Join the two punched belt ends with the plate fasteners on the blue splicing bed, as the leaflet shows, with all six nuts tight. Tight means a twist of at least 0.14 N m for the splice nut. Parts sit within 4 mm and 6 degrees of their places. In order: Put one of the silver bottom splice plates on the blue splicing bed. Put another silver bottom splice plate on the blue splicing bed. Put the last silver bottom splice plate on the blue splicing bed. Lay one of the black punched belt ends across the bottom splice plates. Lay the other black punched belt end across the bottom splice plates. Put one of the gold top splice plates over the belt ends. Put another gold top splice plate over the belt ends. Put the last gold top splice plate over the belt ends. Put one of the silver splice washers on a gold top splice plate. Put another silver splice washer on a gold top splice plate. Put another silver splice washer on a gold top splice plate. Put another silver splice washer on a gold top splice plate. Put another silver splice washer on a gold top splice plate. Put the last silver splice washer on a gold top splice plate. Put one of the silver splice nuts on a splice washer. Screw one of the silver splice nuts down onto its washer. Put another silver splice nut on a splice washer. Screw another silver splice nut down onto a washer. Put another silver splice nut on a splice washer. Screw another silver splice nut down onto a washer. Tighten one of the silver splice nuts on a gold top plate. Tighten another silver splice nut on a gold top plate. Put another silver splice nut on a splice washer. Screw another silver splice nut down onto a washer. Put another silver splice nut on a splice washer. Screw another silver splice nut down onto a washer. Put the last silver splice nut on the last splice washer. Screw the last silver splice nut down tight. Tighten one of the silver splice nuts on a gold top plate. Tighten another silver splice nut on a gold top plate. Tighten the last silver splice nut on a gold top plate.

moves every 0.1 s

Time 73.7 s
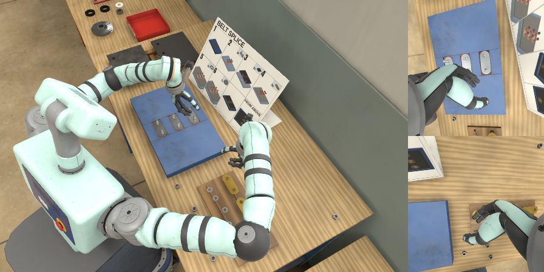C556 R521726379430564531559577475038t512514605i518565605m503565605e526679297 L490725428570565470559424474037t513486604i518435605m504436605e414714456

hold
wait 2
R498498500
R497498501 L497497499
L497496500
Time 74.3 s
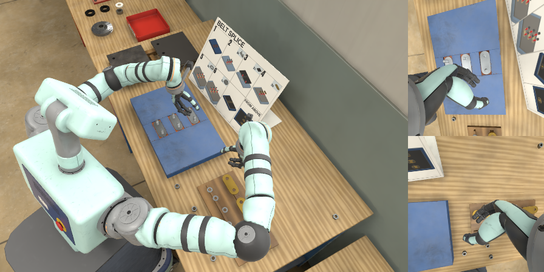C556 R520726380430564531559577475038t512514605i518565605m503565605e526679297 L490725428570564470559423475037t513486604i518435605m504436605e414714456

hold
R498498500
hold
hold
B500502499
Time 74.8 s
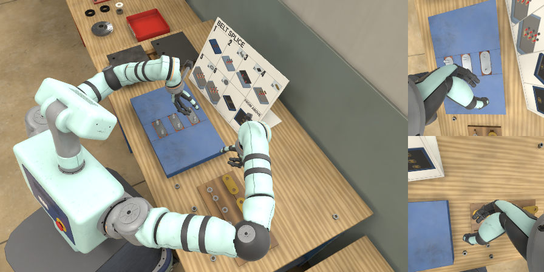C556 R520725380430564531559577475038t512514605i518565605m503565605e526679297 L490725428570564470559423475037t513486604i518435605m504436605e414713456

B500507498
B501513497
B501519495
B501525493
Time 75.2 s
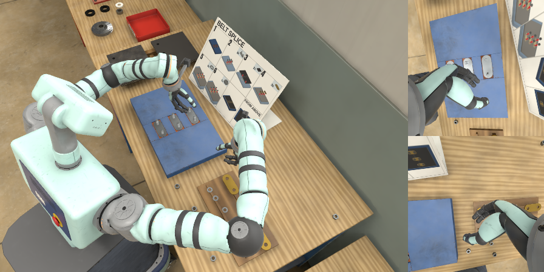C556 R516726383430564532558577474038t512514605i518565605m503565605e522679300 L487725432570564469559424474037t513486604i518435605m504436605e411713460

B501531491
B502537489
B502542488
B503547487
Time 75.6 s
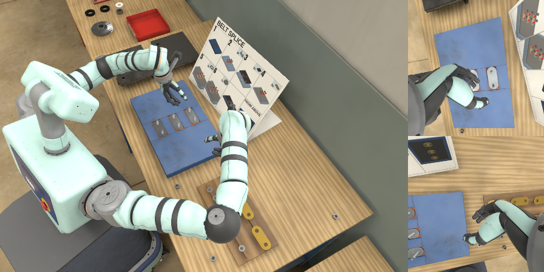C556 R506726391431564534557577472038t512514605i518565605m503565605e509679308 L478725441569564466558424472037t513486604i518435605m504436605e404713471

B503551486
B503555484
B503560483
B504563483
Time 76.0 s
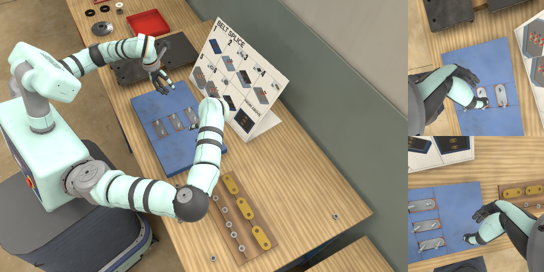C556 R491726404433564537556577469038t512514605i518565605m503565605e491679320 L466725455567564463556424469037t513486604i518435605m504436605e394713488

B504565482
B504567481
B504570480
B504571480
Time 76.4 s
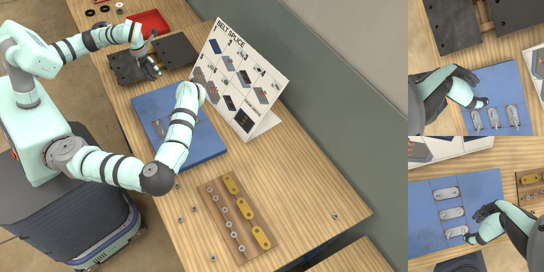C556 R474726420435564541554577466038t512514605i518565605m503565605e469679336 L452725473565564459555424466037t513486604i518435605m504436605e383713510

B504571480
B504571480
B504572480
B504571480
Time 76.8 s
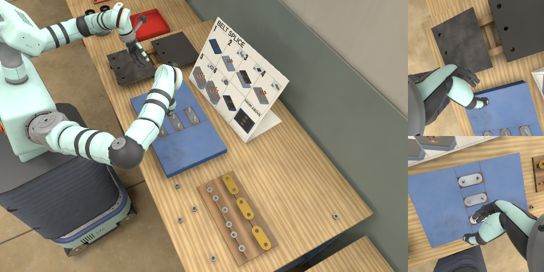C556 R458725439438564545552577462038t512514605i518565605m503565605e448679355 L438725493562564455552423462037t513486604i518435605m504436605e372713534

B504569480
B504567481
B504564482
B504561483
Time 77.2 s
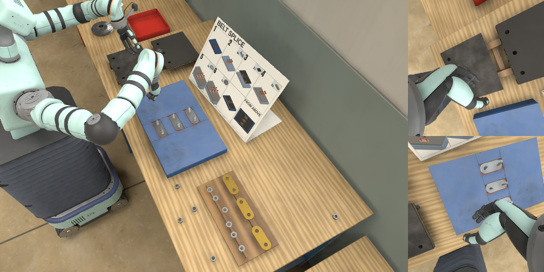C556 R443725457441564549550577459038t512514605i518565605m503565605e428679374 L427725512559564452550423460037t513486604i518435605m504436605e363713556

B504558484
B503554485
B502550486
B502545487
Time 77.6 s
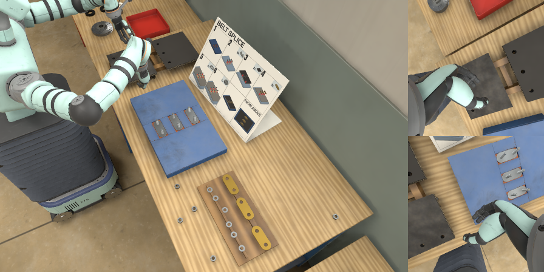C556 R434725470443564551548577457038t512514605i518565605m503565605e413679390 L420725526557564449548423458037t513486604i518435605m504436605e357713576

B502540488
B502534490
L500499498 B502529492
B501524494
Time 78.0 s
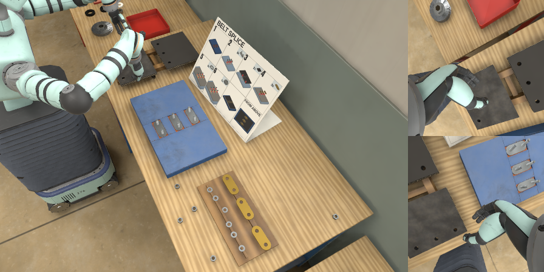C556 R427725480444564553547577456038t512514605i518565605m503565605e404679401 L415725536556564447547423456037t513486604i518435605m504436605e354713588

B501517495
B501511496
R500499498500500500500
hold
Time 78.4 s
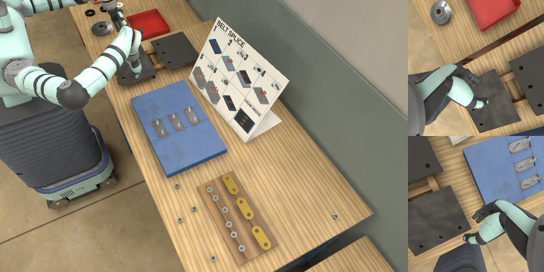C556 R425725484445564553546577455038t512514605i518565605m503565605e401679404 L414725540555564447546423456037t513486604i518435605m504436605e353713592

hold
hold
hold
hold
